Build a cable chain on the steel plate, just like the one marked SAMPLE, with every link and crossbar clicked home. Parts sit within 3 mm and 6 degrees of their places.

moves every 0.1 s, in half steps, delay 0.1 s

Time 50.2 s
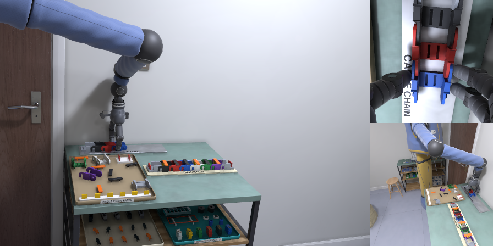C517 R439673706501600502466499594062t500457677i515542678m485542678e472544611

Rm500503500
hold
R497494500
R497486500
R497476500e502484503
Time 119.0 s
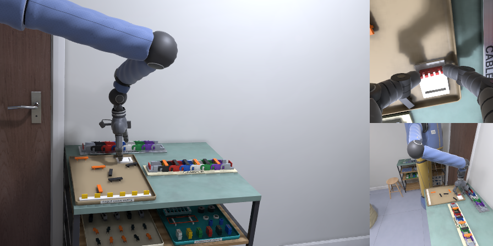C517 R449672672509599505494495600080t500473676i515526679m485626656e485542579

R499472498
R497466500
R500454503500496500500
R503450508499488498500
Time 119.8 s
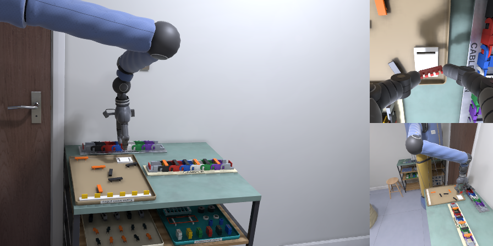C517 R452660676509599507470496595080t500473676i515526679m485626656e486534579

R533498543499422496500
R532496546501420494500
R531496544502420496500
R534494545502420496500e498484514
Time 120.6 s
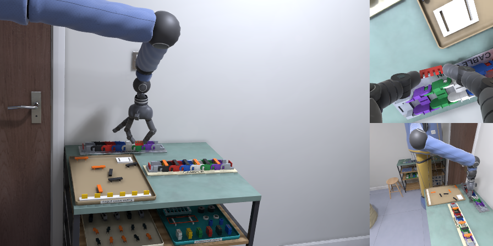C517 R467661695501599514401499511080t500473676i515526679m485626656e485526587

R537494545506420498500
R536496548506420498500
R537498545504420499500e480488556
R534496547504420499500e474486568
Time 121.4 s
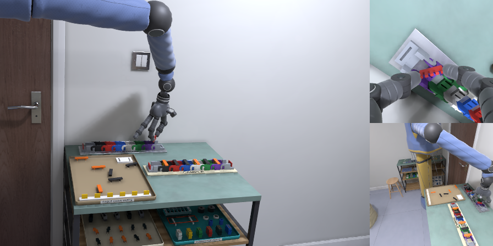C517 R483660715483598512451502413080t500473676i515526679m485626656e477519609

R530500540503432500500e437526596
R524500535503444500500e440544586
R514514522502460499500e447556568
R507526512502474499500e453562554
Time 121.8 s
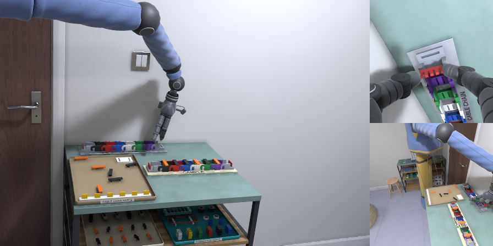C517 R489661723477597505496504400080t500473676i515526679m485626656e466521627

R502528503e465558537
R499522498e475546524
R496512495e483532518
Re487520515
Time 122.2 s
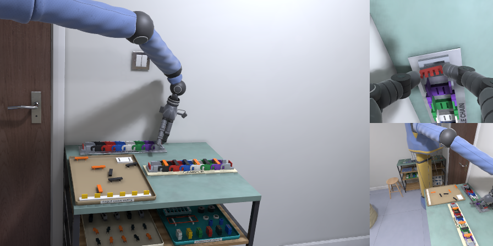C517 R490667724477597503504504400080t500473676i515526679m485626656e461530632

R496496498
hold
hold
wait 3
R496496495
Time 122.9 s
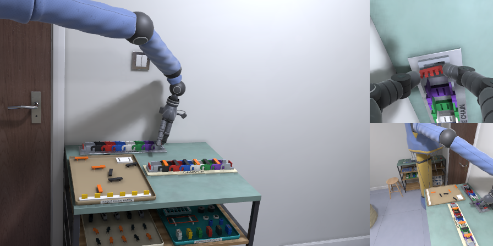C517 R490667724478597503504504400080t500473676i515526679m485626656e461530632

hold
hold
hold
R494504499497500492500
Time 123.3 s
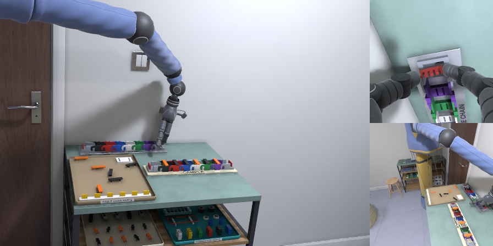C517 R490667724478597503504504400080t500473676i515526679m485626656e461530632

R494510499493502488500
R497508500494502489500
R502502499
R498498497
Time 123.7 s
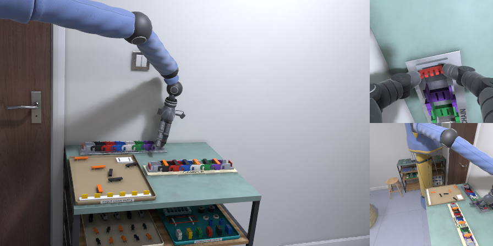C517 R490669724483599501503501400080t500473676i515526679m485626656e459530634

R492498496
R495498496
R499498498
R496498498
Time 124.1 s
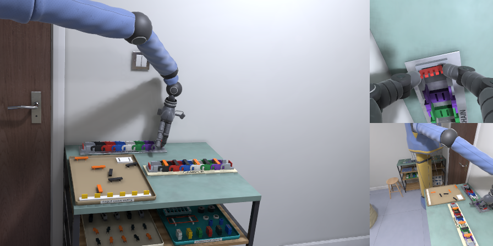C517 R490670724484599501503501400080t500473676i515526679m485626656e459531634

R492498496
R495498496
R502498499
hold
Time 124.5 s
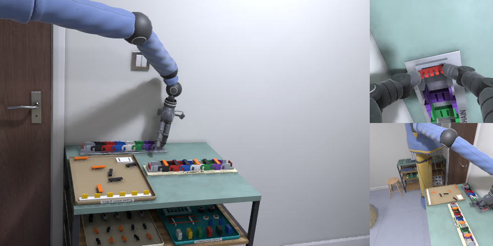C517 R490670724484599500503501400080t500473676i515526679m485626656e459531634

R496498498
hold
hold
hold
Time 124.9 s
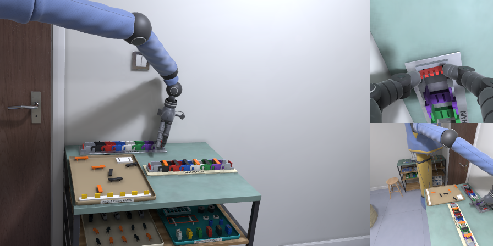C517 R490670724484599500503501400080t500473676i515526679m485626656e459531635

R497498492
R497500490499500498500
R498502494495500496500
R496502501492498496500e456534544
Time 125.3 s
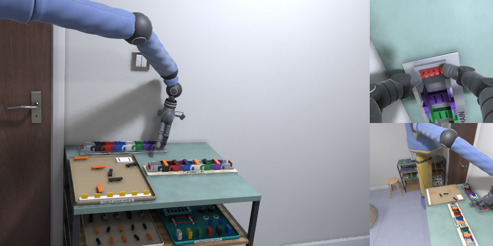C517 R490671723484599500503500400080t500473676i515526679m485626656e459531634

R491502502495498494500
R493502498498500491500e490520503
R496498495
R496498495500500497500
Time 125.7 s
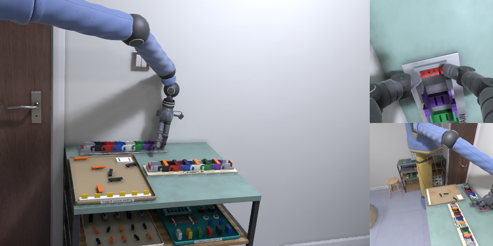C517 R490672723489599497503497400080t500473676i515526679m485626656e457533636

hold
hold
R496496498
hold
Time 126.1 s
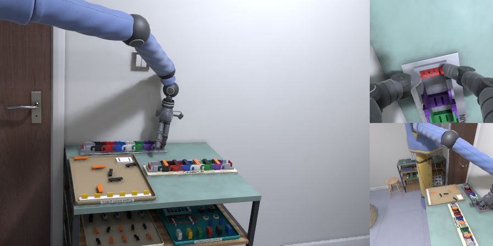C517 R490672723489599497503497400080t500473676i515526679m485626656e457533636

Rt500497500i500505500
Rt500495500i500509500
Rt500494500i500509500
Rt500497500i500505500
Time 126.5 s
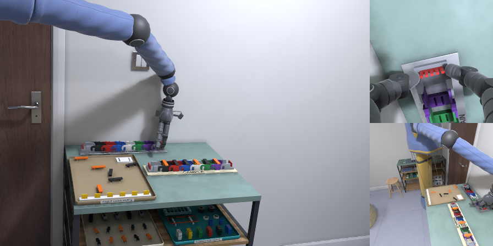C517 R490672723489599497503497400087t500470676i515532679m485626656e457533636

Rt500500501i500500499
Ri500498499
Ri500498499
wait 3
R498492497t500499500m500500499
R498486497
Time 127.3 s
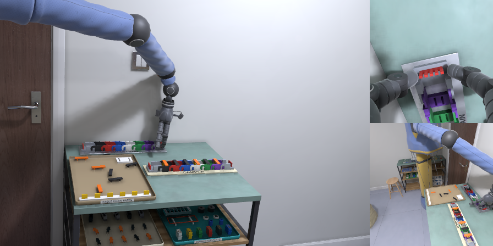C517 R490672723489599497503497400088t500469677i515533678m485626656e458533636

R498480497
R496478498m500505496
R496474495500502500500
R494472489500504500500m500504496
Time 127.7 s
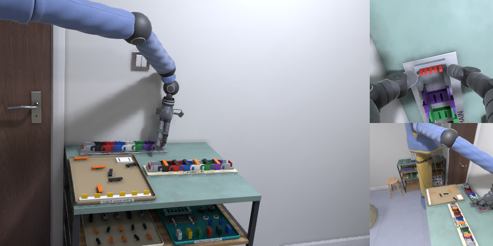C517 R490669723489599497503497400087t500468677i515533678m485622659e459531635

R494472472500510500500
R493478448500518500500
R490486417498528501500
R487492394498538501500
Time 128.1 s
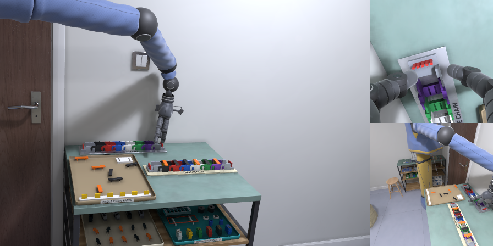C517 R489664718490599498496498400089t500468676i515533678m485626655e466526626

R483496379498544501500e568492378
R479496370497546502500e560492371
R478496369498546504500e554502370
R482496368498548504500e546506366
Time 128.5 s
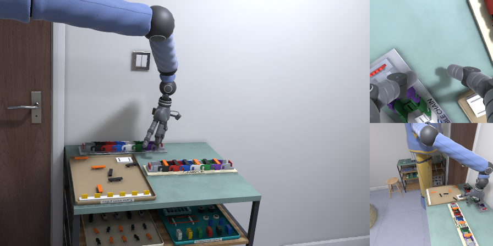C517 R486663694490599500467497406089t500468676i515533678m485626655e481522599

R485498365498550504500
R486498363497550502500
R484500361497550502500
R483498362498550504500
